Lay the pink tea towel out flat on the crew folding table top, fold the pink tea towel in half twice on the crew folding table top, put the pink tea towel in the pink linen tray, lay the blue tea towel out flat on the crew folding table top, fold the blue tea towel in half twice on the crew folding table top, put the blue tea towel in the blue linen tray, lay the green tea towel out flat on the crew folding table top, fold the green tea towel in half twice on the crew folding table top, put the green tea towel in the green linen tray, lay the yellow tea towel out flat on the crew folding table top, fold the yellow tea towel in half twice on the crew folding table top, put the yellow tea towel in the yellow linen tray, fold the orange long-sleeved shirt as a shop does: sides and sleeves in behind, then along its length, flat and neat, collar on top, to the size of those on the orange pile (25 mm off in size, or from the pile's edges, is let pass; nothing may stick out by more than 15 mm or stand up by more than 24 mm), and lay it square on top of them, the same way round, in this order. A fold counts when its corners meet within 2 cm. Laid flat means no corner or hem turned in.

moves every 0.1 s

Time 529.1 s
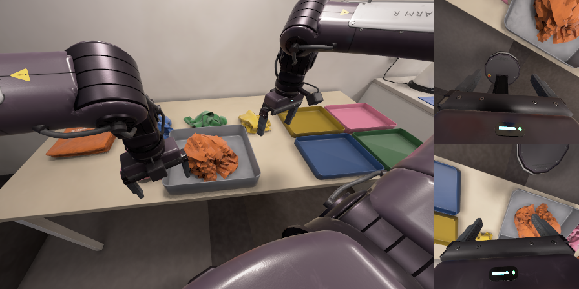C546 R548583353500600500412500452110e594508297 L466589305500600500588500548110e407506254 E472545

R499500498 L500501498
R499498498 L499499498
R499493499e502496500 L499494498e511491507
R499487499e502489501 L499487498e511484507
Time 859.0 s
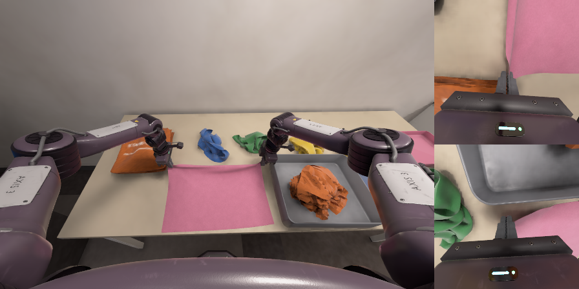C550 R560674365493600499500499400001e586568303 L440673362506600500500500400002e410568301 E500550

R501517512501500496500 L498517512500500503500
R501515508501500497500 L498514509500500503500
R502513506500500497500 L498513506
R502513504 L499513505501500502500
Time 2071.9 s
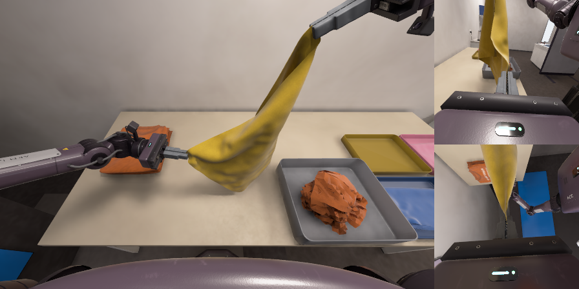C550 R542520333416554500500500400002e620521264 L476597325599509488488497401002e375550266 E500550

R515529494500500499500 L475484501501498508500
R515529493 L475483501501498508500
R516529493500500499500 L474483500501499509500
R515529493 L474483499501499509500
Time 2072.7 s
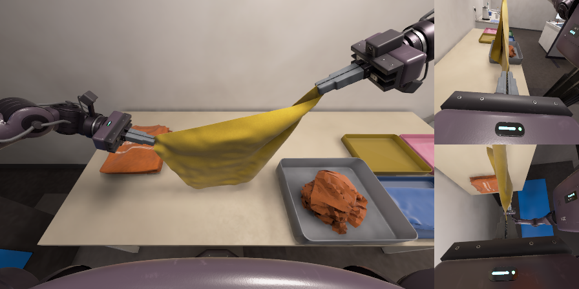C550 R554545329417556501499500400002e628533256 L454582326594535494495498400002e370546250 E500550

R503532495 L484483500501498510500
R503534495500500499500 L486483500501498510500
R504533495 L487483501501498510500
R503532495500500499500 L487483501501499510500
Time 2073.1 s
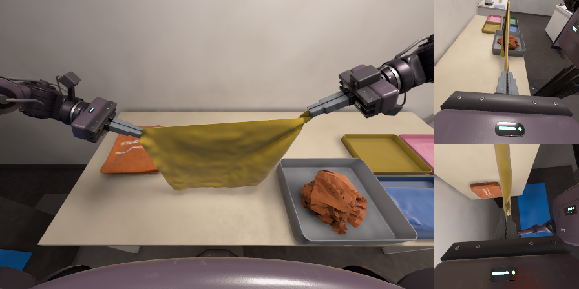C550 R556557328417556501499501400002e630539252 L448575327588547498498499400002e370544249 E500550

R503529495 L487484501501499509500
R502521496500500499500 L490488500501499507500
R502512497 L494493499501499504500
R502505498 L496497499
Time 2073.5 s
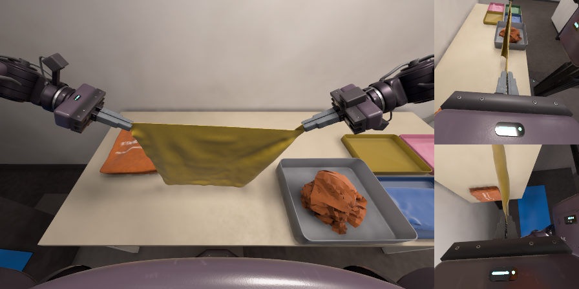C550 R556569326418557500500500400002e630543250 L444568327582557500500500400002e371540250 E500550

hold
hold
L499501500
hold
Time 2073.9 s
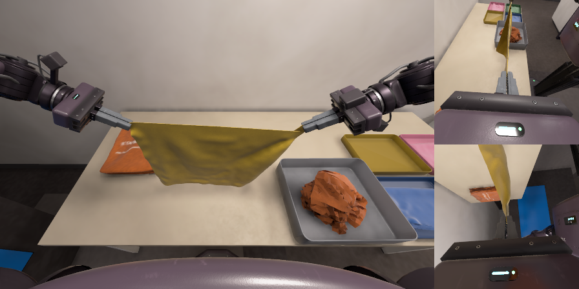C550 R556569326418557501499500400002e631543250 L444568327582558500500500400002e371540250 E500550

hold
hold
hold
hold
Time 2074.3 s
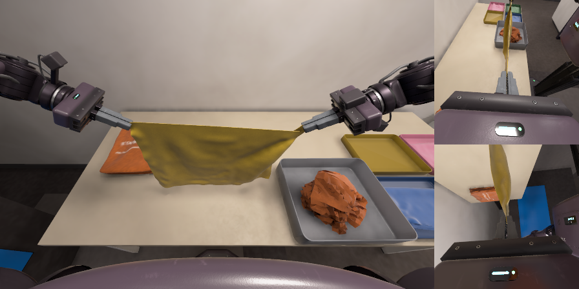C550 R556569326418557501499500400002e630543250 L444568327582558500500500400002e371540250 E500550

hold
hold
hold
hold
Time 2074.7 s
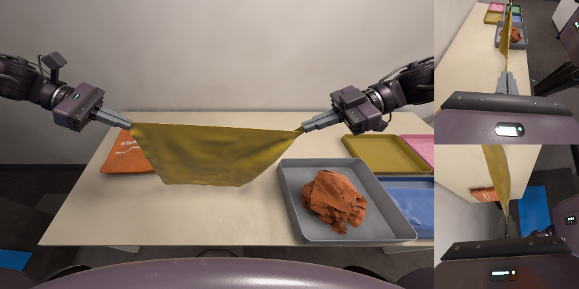C550 R556569326418557501499500400002e630543250 L444568327582558500500500400002e371540250 E500550

hold
hold
hold
hold
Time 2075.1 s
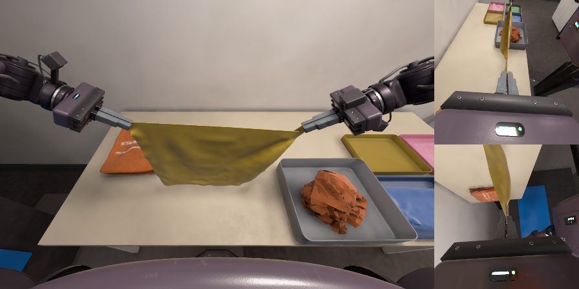C550 R556569326418557501499500400002e630543250 L444568327582558500500500400002e371540250 E500550

hold
hold
hold
hold
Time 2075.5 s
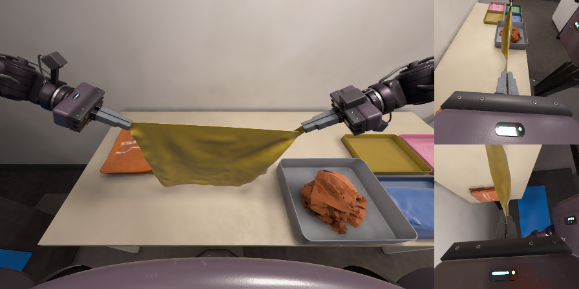C550 R556569326418557501499500400002e630543250 L444568327582558500500500400002e371540250 E500550

hold
hold
hold
hold
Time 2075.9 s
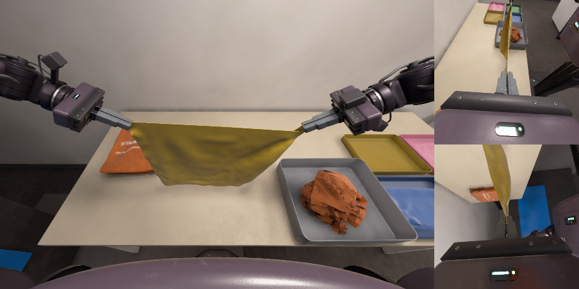C550 R556569326418557501499500400002e630543250 L444568327582558500500500400002e371540250 E500550

hold
hold
hold
hold
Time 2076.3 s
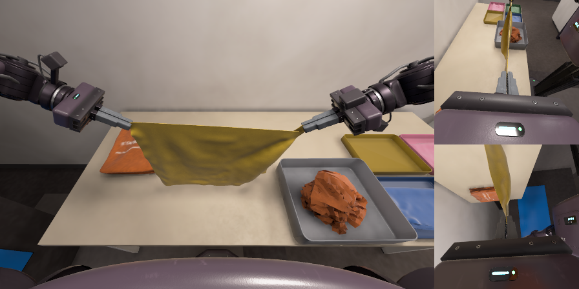C550 R556569326418557501499500400002e630543250 L444568327582558500500500400002e371540250 E500550

hold
hold
hold
hold
